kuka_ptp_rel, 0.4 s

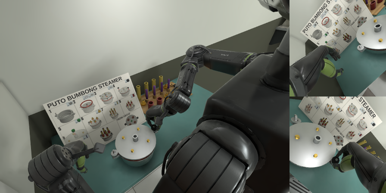R joints 83 10 -105 124 39 -93 110, 345 43 926, 0 0 -100, 99 16 0, 12, tips 14 28 126, 16 66 125, 6 44 70, -10 41 62, -21 41 56. L joints 6 27 31 126 52 -108 -19, 370 366 971, 0 0 -100, -93 36 0, 36, tips 15 -21 124, 24 -72 125, 7 -72 125, -10 -40 66, -21 -39 60. Torso joints 463. Base. Camera 11 356 1470, 61 -49 -62, -66 -75 -6

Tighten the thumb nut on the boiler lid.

R: GRIP(19.1)
R: SET_thumb({thumb_x -7.7, thumb_y -16.8, thumb_z 2.4})
R: SET_index({index_x 1.5, index_y 16.4, index_z 2.6})
L: GRIP(35.6)
